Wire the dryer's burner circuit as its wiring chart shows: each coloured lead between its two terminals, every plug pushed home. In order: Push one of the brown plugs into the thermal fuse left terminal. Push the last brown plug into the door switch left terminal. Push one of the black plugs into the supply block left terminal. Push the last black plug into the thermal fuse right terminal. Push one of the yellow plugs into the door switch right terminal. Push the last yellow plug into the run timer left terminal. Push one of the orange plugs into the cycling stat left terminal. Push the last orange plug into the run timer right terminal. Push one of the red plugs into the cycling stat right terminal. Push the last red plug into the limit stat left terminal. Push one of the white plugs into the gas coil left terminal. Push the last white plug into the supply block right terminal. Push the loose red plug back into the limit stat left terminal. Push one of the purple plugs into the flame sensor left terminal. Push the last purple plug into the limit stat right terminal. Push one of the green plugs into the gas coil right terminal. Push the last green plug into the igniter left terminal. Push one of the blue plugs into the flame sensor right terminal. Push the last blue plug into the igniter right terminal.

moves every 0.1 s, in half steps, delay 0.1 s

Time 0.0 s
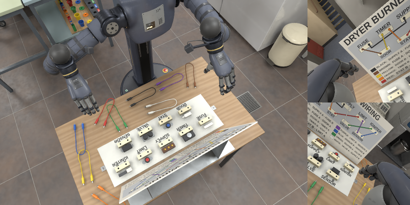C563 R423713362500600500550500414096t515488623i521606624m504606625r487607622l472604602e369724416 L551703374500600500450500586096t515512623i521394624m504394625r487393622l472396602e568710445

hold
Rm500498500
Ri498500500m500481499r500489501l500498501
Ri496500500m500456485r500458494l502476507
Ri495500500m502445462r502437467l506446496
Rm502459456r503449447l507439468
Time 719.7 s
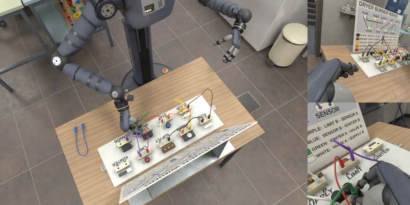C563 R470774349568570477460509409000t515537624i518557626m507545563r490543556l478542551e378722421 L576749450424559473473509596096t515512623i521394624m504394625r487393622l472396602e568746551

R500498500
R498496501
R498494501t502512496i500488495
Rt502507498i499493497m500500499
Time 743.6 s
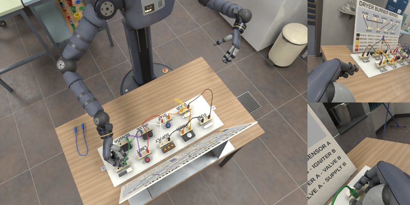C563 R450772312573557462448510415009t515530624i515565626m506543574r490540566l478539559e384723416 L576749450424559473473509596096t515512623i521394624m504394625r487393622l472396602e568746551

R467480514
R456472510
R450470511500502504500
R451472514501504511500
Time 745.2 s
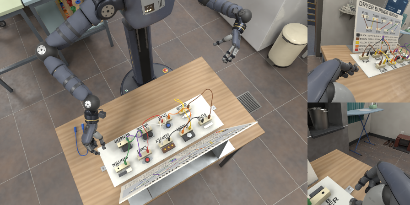C563 R422762325532585458433489426008t515531624i516564626m506543574r490540566l478539560e369702419 L576749450424559473473509596096t515512623i521394624m504394625r487393622l472396602e567746551

R466496523514516529500
R466498521515516526500
R464500522517516525500
R464502522518516524500
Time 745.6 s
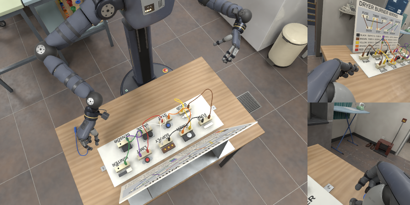C563 R415762329513593464428484433008t515531624i516564626m506543574r490540566l478539560e370701417 L576749450424559473473509596096t515512623i521394624m504394625r487393622l472396602e567746551

R466502523520518524500
R469502524521518521500
R471504523523518520500
R468506522525518519500
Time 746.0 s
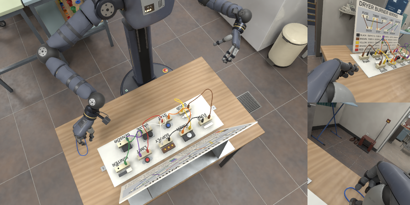C563 R407762335494598479422482440008t515531624i516564626m506543574r490540566l478539560e373704415 L576749450424559473473509596096t515512623i521394624m504394625r487393622l472396602e567746551

R469510524526518517500
R469512524525518515500
R469514524527518514500
R469514524528518511500
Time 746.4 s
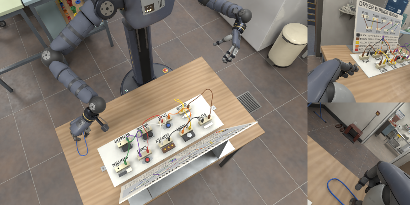C563 R400765340481598499417484447008t515531624i516564626m506543574r490540566l478539560e376708413 L576749450424559473473509596096t515512623i521394624m504394625r487393622l472396602e567746551

R471514523527518509500
R473516522528518509500
R471518523529518506500e515508486
R469522524529518506500
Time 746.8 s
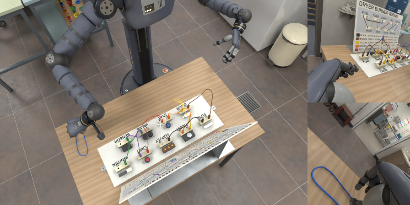C563 R394768346477595522411489456008t515531624i516564626m506543574r490540566l478539560e380711411 L576749450424559473473509596096t515512623i521394624m504394625r487393622l472396602e568746551

R466520523529518504500
R469522524529516501500
R471522523529516500500
R474522519524514500500
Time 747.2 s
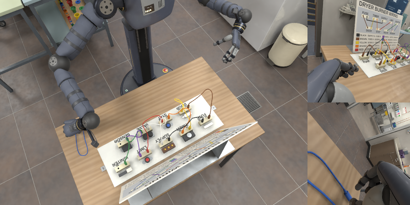C563 R387773353481586547406497467008t515531624i516564626m506543574r490540566l478539560e383713409 L576749450424559473473509596096t515512623i521394624m504394625r487393622l472396602e568746551

R484520512515508499500
R491518504
R494514501
R495510503
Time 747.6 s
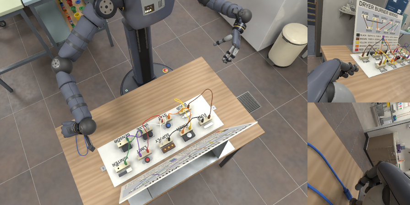C563 R385776354482584551405499469008t515531624i516564626m506543574r490540566l478539560e385715408 L576749450424559473473509596096t515512623i521394624m504394625r487393622l472396602e568746551

R496506502
hold
hold
hold
R500506500
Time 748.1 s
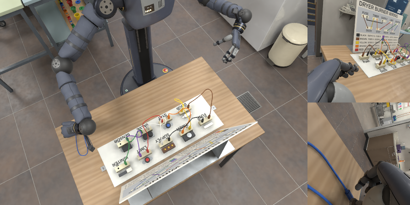C563 R384777354482584551405499469008t515531624i516564626m506543574r490540566l478539560e385715408 L576749450424559473473509596096t515512623i521394624m504394625r487393622l472396602e568746551

R500512500
R503514501
R503512501
R500510500
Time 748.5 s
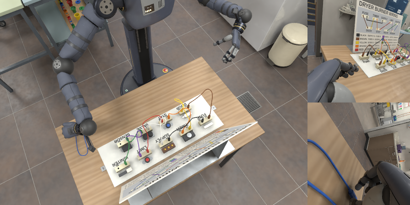C563 R385780354482584551405499469008t515531624i516564626m506543574r490540566l478539560e386716408 L576749450424559473473509596096t515512623i521394624m504394625r487393622l472396602e568746551

R500508500
R500506500
hold
Rt501499500i500499500
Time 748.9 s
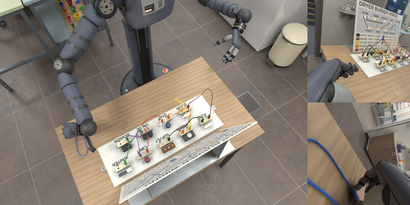C563 R384781354482584551405499469008t514531624i515564626m506543574r490540566l478539560e386717408 L576749450424559473473509596096t515512623i521394624m504394625r487393622l472396602e568746551

hold
Rt501504500i500495500
Ri501494500
Rt501505500i501493500
R501504502t500505500i501492499
Rt500505500i501491499
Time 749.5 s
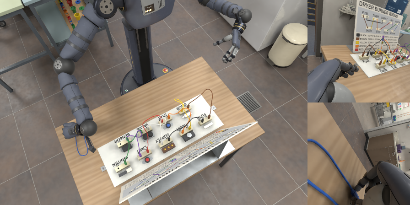C563 R384780354482584551405498469002t515535624i515560627m506543574r490540566l478539560e386717408 L576749450424559473473509596096t515512623i521394624m504394625r487393622l472396602e568746551

R503504501t500502500
Rt501504498i501492497l501500499
Rt501507497i502489496m500500497r500500497l501500497
Ri501491496
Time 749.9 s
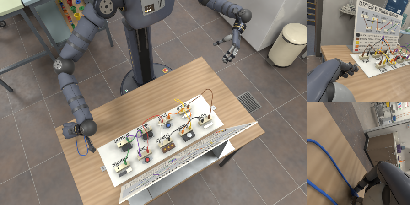C563 R384780354482584551405498469000t515535624i516557626m506543574r490540565l479539559e386717408 L576749450424559473473509596096t515512623i521394624m504394625r487393622l472396602e568746551

Rt501509497i502490497m500500497r500500497l501500497
Rt501509498m500500497r500500497l501500497
R504494498500494500500t501508498m500500497
R505484497497488499500m500500497r500500497l500500498
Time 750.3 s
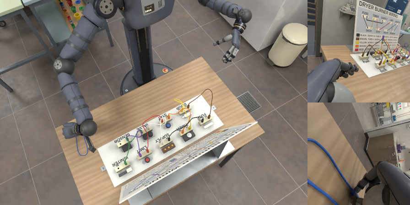C563 R385780354481584551405499467000t515536624i516557626m506544569r490540561l480539555e386717408 L576749450424559473473509596096t515512623i521394624m504394625r487393622l472396602e568746551

R504482498497480499500t501507498i501492498m500500497r500501498l500501498
R504486498498476501500t501505499i500494499l500501499
R506494499498472501500i500494498r499502500l500501500
R508496498498472501500t501506499m500500501
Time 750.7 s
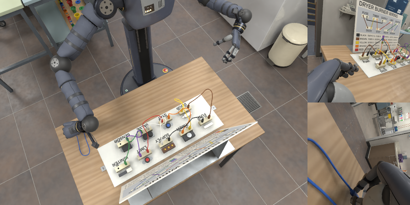C563 R385777353473585545412497452000t515535625i516557627m506544566r490541559l479540554e381713410 L576749450424559473473509596096t515512623i521394624m504394625r487393622l472396602e568746551

R508498498498472501500t501507498
R507498497497472499500
R506498499497472499500
R506496499497474499500
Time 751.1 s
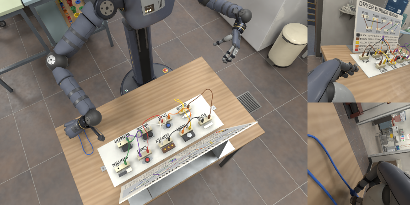C563 R387777352465585538423497437000t515536625i516557626m506544568r490542560l479540554e377710413 L576749450424559473473509596096t515512623i521394624m504394625r487393622l472396602e568746551

R506498499498474501500
R506498499498472501500
R506498499496472500500
R506496499496472500500
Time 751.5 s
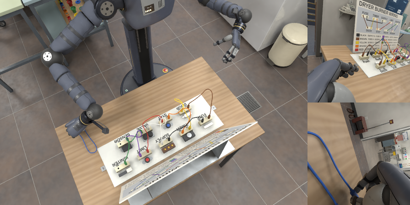C563 R388776352457586529437495422000t515536625i516557626m506544568r490542560l479540554e373706414 L576749450424559473473509596096t515512623i521394624m504394625r487393622l472396602e568746551

R508498498497472499500
R508498498498472501500
R508498498498472501500
R508498498497472499500
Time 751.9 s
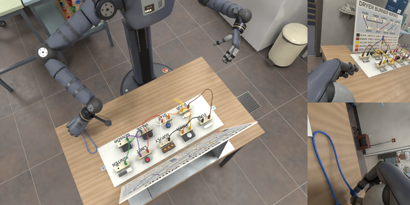C563 R389776351452586518455493411000t515536625i516557626m506544568r490542560l479540554e370700416 L576749450424559473473509596096t515512623i521394624m504394625r487393622l472396602e568746551

R508500498497472499500
R507500497497472499500
R507500497498474501500
R510500497496472502500
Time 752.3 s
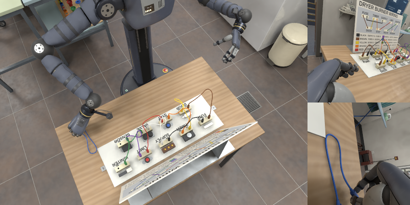C563 R391776350450586506474492404000t515536625i516557626m506544568r490542560l479540554e368695417 L576749450424559473473509596096t515512623i521394624m504394625r487393622l472396602e568746551

R510498497496472500500
R512498497497472499500
R509500496497472499500
R509500496498472501500
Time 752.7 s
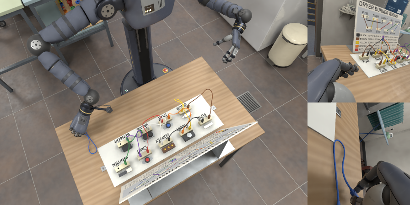C563 R393776349449586494494489401000t515536625i516557626m506544568r490542560l479540554e366689418 L576749450424559473473509596096t515512623i521394624m504394625r487393622l472396602e568746551

R509500496498472501500
R509500496497472499500
R515500495497472499500
R523498493498472501500
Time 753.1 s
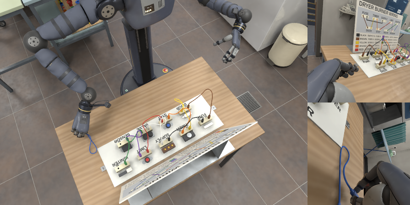C563 R395776347452586482515488402000t515536625i516557626m506544568r490542560l479540554e366684418 L576749450424559473473509596096t515512623i521394624m504394625r487393622l472396602e568746551

R532500489498472501500
R538500486496472500500
R541500485496472500500
R540500485497472499500
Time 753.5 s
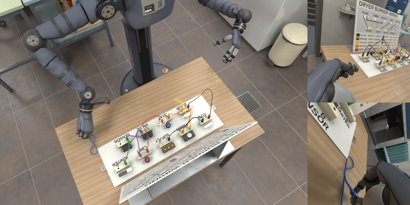C563 R403776344457585469538486408000t515536625i516557626m506544568r490542560l479540554e366685418 L576749450424559473473509596096t515512623i521394624m504394625r487393622l472396602e568746551

R537502485497474499500
R539504484497474499500
R547508478498476501500
R552510471498480501500
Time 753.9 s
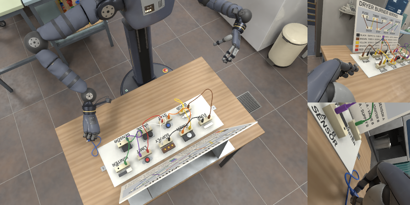C563 R412777340463584460554485417000t515536625i516557626m506544568r490542560l479540554e366690418 L576749450424559473473509596096t515512623i521394624m504394625r487393622l472396602e568746551

R545510474497482499500
R534508479497480499500
R524506486498480501500
R517502490498482501500
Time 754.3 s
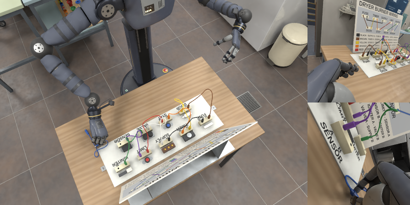C563 R420779335469583455564484425000t515536625i516557626m506544568r490542560l479540554e368697417 L576749450424559473473509596096t515512623i521394624m504394625r487393622l472396602e568746551

R512502492497486499500
R508502494499490498500
R505502497
hold
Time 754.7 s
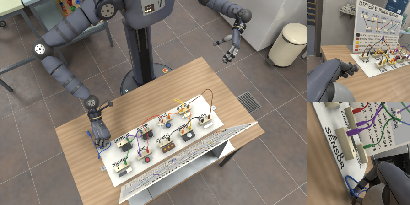C563 R423779333473583451571483431000t515536625i516557626m506544568r490542560l479540554e369697417 L576749450424559473473509596096t515512623i521394624m504394625r487393622l472396602e568746551

hold
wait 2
R498500501
hold
R499500503
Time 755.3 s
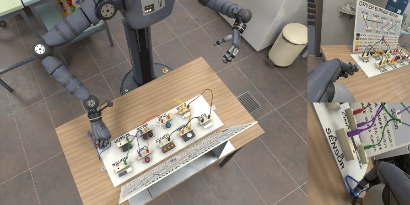C563 R423779333473583451571483431000t515536625i516557626m506544568r490542560l479540554e368697417 L576749450424559473473509596096t515512623i521394624m504394625r487393622l472396602e568746551

hold
R498502501
hold
R500500500
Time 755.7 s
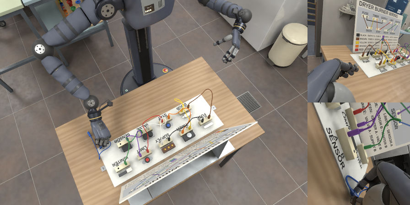C563 R422779334473583451571483431000t515536624i516557626m506544568r490542560l479540554e368697417 L576749450424559473473509596096t515512623i521394624m504394625r487393622l472396602e568746551

hold
hold
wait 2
Rt502505499r500500501l500500501
Rt501505499i501495499m500500501
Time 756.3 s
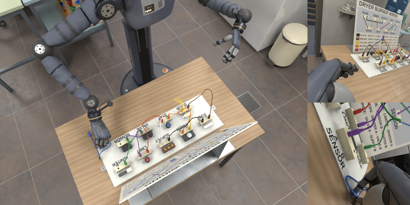C563 R423779334473583451571483431000t515536625i516557626m506544568r490542560l479540554e368697417 L576749450424559473473509596096t515512623i521394624m504394625r487393622l472396602e568746551

Rt501504499r500499502
Rm500500502l501500501
Rt500503499i500496499m500500501r500500501l500500501
Rt500501500i500499500m500500499r500501499
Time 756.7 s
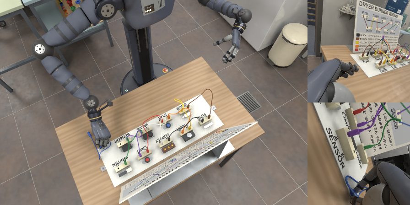C563 R423779334473583451571483431000t515535625i516557627m506544569r490541562l479540556e368697417 L576749450424559473473509596096t515512623i521394624m504394625r487393622l472396602e568746551

Rt500499500i500501500m500500499l500500499
Rt500498500i500502500
Rt500497500i499503500
Rt500497500i499503500
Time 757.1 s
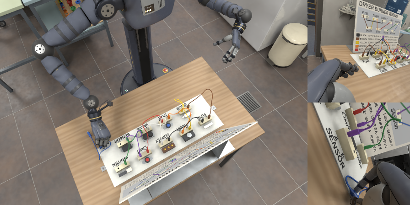C563 R423779334473583451571483431003t515533625i516559627m507544568r490542561l478540555e368697417 L576749450424559473473509596096t515512623i521394624m504394625r487393622l472396602e568746551

Ri500503500
Rt500501500i500502499m500500502r500500502l500500502
Ri500501499
Rm500500502
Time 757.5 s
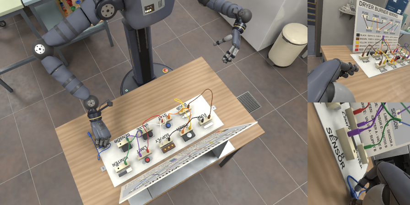C563 R423779334473583451571483431005t515532625i516561626m507544570r490542562l478540556e368697417 L576749450424559473473509596096t515512623i521394624m504394625r487393622l472396602e568746551

Rr500499501
Rm500500501r500499501l501499501
hold
hold
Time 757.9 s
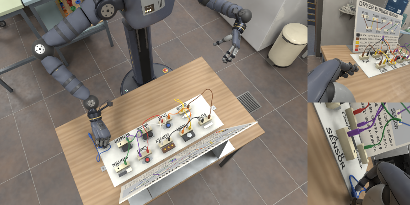C563 R423779334473583451571483431005t515533625i515561626m507544571r490541563l479539557e368697417 L576749450424559473473509596096t515512623i521394624m504394625r487393622l472396602e568746551

hold
hold
hold
R500500500497508504500
